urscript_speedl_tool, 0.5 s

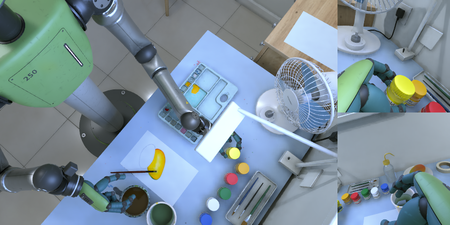R -139 786 -45, 71 64 30, 43 -6 -90, 52, tips 15 13 124, 24 80 126, 6 80 125, -10 41 66, -21 39 60. L 241 996 81, 37 54 -76, -90 0 -44, 38, tips 15 -19 124, 23 -72 125, 6 -73 125, -10 -43 56, -22 -42 51. Camera 1066, -1 97 24, 100 1 0

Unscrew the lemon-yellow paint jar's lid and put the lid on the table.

speedl(in_tool([-0.026, -0.008, 0.014, 0.05, -0.53, -0.03]), a=5) # right
rq_move(116) # right
set_thumb([0.000, 0.000, 0.000]) # right
set_index([0.000, 0.000, 0.000]) # right
set_middle([0.000, 0.000, 0.000]) # right
set_ring([0.000, 0.000, 0.000]) # right
set_little([0.000, 0.000, 0.000]) # right
speedl(in_tool([-0.029, 0.228, -0.077, 0.14, -0.01, -0.09]), a=5) # left
rq_move(193) # left
set_thumb([0.000, 0.000, 0.000]) # left
set_index([0.000, 0.000, 0.000]) # left
set_middle([0.000, 0.000, 0.000]) # left
set_ring([0.000, 0.000, 0.000]) # left
set_little([0.000, 0.000, 0.000]) # left
